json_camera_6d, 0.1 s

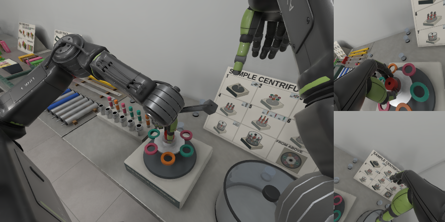R 173 -107 333, 2 78 62, 67 -48 57, 96, tips 15 -12 123, 21 106 124, 4 106 125, -13 107 122, -28 104 102. L 8 74 515, 3 78 63, 6 62 -78, 31, tips 15 -23 125, 24 -69 125, 6 -70 126, -10 -40 66, -21 -39 60. Base. Camera 550, -3 -78 -62
{"right": {"position": [0.173, -0.107, 0.333], "rotation": [-0.742, -0.403, 0.536, 0.670, -0.475, 0.570], "gripper": 0.096, "thumb": [0.015, -0.012, 0.123], "index": [0.021, 0.106, 0.124], "middle": [0.004, 0.106, 0.125], "ring": [-0.013, 0.107, 0.122], "little": [-0.028, 0.104, 0.102]}, "left": {"position": [0.008, 0.074, 0.515], "rotation": [0.998, -0.056, 0.027, 0.056, 0.624, -0.780], "gripper": 0.031, "thumb": [0.015, -0.023, 0.125], "index": [0.024, -0.069, 0.125], "middle": [0.006, -0.070, 0.126], "ring": [-0.010, -0.040, 0.066], "little": [-0.021, -0.039, 0.060]}, "base": [0.000, 0.000, 0.000]}

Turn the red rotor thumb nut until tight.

{"right": {"position": [0.173, -0.108, 0.333], "rotation": [-0.742, -0.403, 0.536, 0.670, -0.476, 0.570], "gripper": 0.096, "thumb": [0.015, -0.012, 0.123], "index": [0.021, 0.106, 0.124], "middle": [0.004, 0.106, 0.125], "ring": [-0.013, 0.107, 0.122], "little": [-0.028, 0.104, 0.102]}, "left": {"position": [0.008, 0.074, 0.515], "rotation": [0.998, -0.056, 0.027, 0.056, 0.624, -0.780], "gripper": 0.028, "thumb": [0.015, -0.021, 0.125], "index": [0.024, -0.064, 0.125], "middle": [0.006, -0.064, 0.126], "ring": [-0.010, -0.040, 0.065], "little": [-0.022, -0.039, 0.059]}, "base": [0.000, 0.000, 0.000]}
